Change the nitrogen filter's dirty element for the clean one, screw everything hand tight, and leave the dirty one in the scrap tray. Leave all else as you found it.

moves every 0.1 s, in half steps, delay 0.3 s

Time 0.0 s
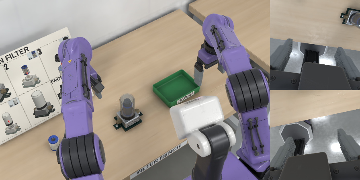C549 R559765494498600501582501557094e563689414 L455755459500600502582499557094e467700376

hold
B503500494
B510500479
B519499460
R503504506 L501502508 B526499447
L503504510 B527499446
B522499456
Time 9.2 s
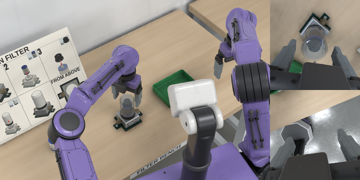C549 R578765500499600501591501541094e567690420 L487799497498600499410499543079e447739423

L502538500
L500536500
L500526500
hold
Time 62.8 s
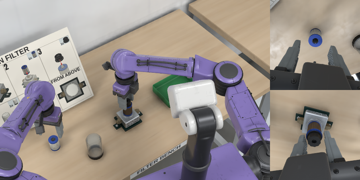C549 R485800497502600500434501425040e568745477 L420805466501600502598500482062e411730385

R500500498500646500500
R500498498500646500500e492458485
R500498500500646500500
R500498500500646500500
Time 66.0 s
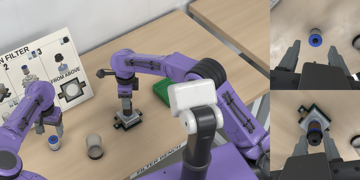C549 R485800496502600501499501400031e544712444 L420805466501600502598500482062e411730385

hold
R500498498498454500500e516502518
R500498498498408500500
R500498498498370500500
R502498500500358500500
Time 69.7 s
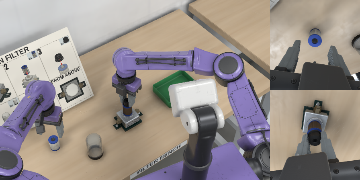C549 R488799498500600499411501545026e567735474 L420805466501600502598500482062e411730385

R493496493498376500500
R495496492498376500500e499538508
R495496492498376498500
R497496492498376498500
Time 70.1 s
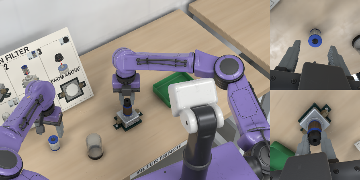C549 R487799498501600500402501479026e568741476 L420805466501600502598500482062e411730385

R497496494498376498500e497538506
R499496494500376500500
R500496496500382500500
R500496496500416500500
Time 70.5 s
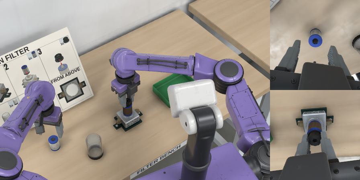C549 R486799498502600500439501420026e568747477 L420805466501600502598500482062e411731385

R500496498500454500500
hold
hold
hold
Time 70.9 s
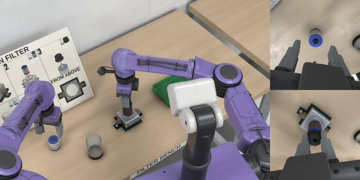C549 R485799496501600501495501400026e568751478 L420805466501600502598500482062e411730385

hold
R502498500500500500514
R502500500
hold
hold
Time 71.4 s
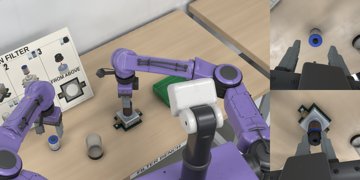C549 R485799496501600501499501400026e568751478 L420805466501600502598500482062e411730385

hold
R500500500500508500500
R500500500500544500500e500494498
R500500500500586500500
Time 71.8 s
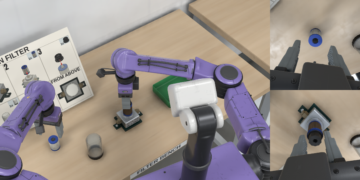C549 R485799496501600501499501400040e568752478 L420805466501600502598500482062e411730385

R500500498500618500500
R500498498500632500500e499462494
R502498498500636500500
R502500500500636500500e499466494
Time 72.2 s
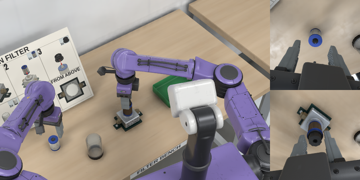C549 R485800497502600500471501404040e568749477 L420805465501600502598500482062e411731385

R502500500500636500500
R500500500500636500500
R500498500500638500500e495460488
R500498500500638500500
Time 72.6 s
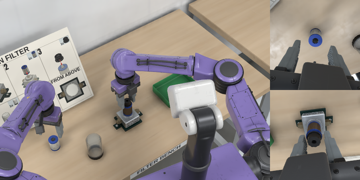C549 R486799497502600499412501452040e568743476 L420805466501600502598500482062e411730385

R500498500500636500500
R502500502500636500500e492462485
R502500502500636500500
R502500500500636500500
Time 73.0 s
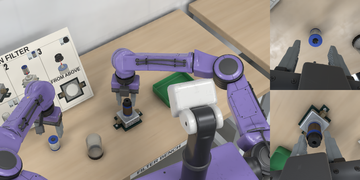C549 R487799497500600498404501528040e567735474 L420805466501600502598500482062e411730385

R502498500500636500500e488464479
R500498500500636500500
R500498500500638500500
R500498500500638500500e481464474
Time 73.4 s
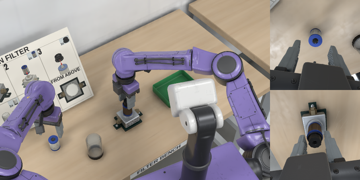C549 R488800496499600499452501588040e565729471 L420805466501600502598500482062e411730385

R500498500500636500500
R502500500500636500500
R502500500500636500500
R502500500500636500500e477470468
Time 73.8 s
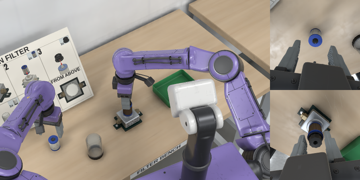C549 R488799495498600500528501596040e562723467 L420805466501600502598500482062e411730385

R500498500500636500500
R500498500500636500500
R500498500500636500500e472476465
R502500500500636500500
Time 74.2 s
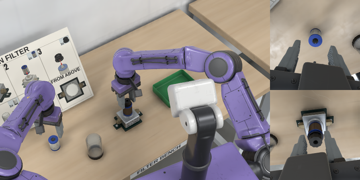C549 R487799495499600501588501548040e558718461 L420805466501600502598500482062e411730385

R502500500500636500500
R502500500500638500500
R500498500500638500500e470486461
R500498500502636500500
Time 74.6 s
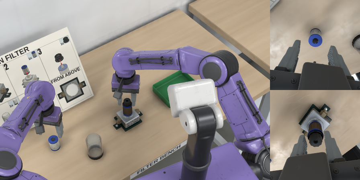C549 R486799495500600501596500472040e553714455 L420805466501600502598500482062e411730385

R500500500502636500500
R500500500500628500500
R500500500500594500500
R500498500
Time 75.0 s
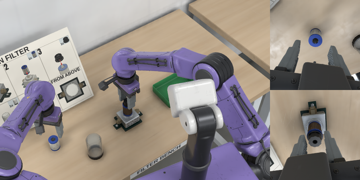C549 R486799495501600501548500412040e548712448 L420805466501600502598500482062e411730385

hold
hold
hold
R500500500500500500460
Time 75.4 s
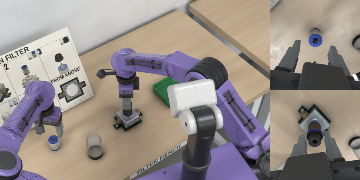C549 R486799496502600501499501400040e545711445 L420805465501600502598500482062e411730385

hold
hold
hold
hold
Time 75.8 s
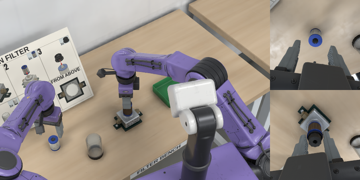C549 R486799496502600501499501400026e545711445 L420805466501600502598500482062e411730385

hold
R500500498500454500500e516500518
R500500498500408500500
R500500498500370500500
R498498498500358500500
R498498498498354500500
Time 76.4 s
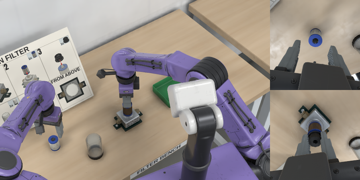C549 R486799496502600501518501402026e546711447 L420805466501600502598500482062e411730385

R498498498498354500500e537516545
R498498498498354500500
R496498498498354500500
R496498498498354500500e535528543
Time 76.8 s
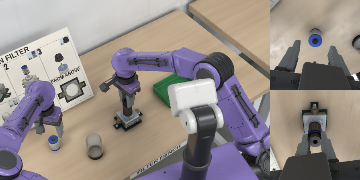C549 R486799495501600502584501446026e552713453 L420805466501600502598500482062e411730385

R496496498498362500500
R496496498498400500500
hold
R496496498500480500500
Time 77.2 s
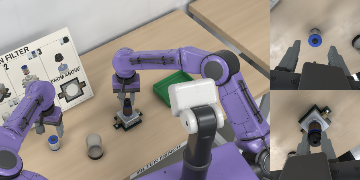C549 R487799495499600502597500525026e557717460 L420805466501600502598500482062e411730385

hold
hold
hold
R496496498500454500500
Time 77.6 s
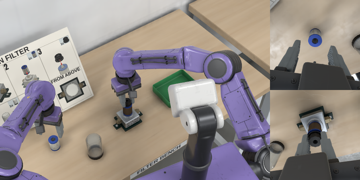C549 R488799495499600501588500548026e559718462 L420805466501600502598500482062e411730385

R496496498500408500500e519524524
R496496498500370500500
R496496498500358500500
R496496498498356502500e524538534
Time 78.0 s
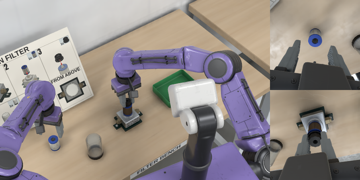C549 R488799495499600501577500564026e560719463 L420805466501600502598500482062e411730385

R496496498498354500500
R496496498498354500500
R496496498498354502500e517544526
R496496498498354502500
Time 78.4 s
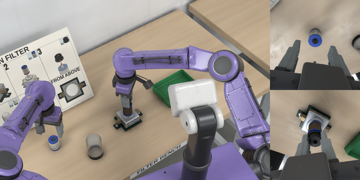C549 R489799496499600500506500600026e564725468 L420805466501600502598500482062e411730385

R496496498498362502500e517544524
R496496498500400502500
hold
hold
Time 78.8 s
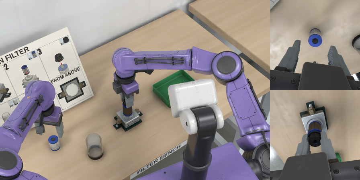C549 R488799497500600499431501572026e566732472 L420805466501600502598500482062e411730385

hold
hold
R496496498498460500500
R496496498498420500500e505526510
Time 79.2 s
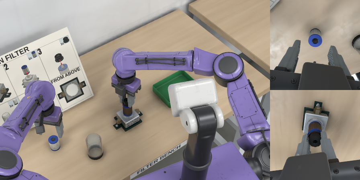C549 R488799497500600499416501554026e567734473 L420805466501600502598500482062e411730385

R496496498498388502500
R496496498498380502500
R496496498500378500500e505538512
R496496498500376500500
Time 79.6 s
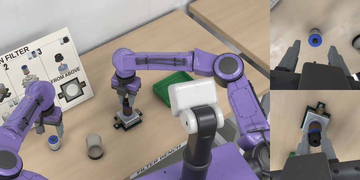C549 R488799497501600499403501523026e568737475 L420805466501600502598500482062e411730385

R496496498500376500500
R496496498500376500500e501538508
R496496498500376500500
R496496498498374500500
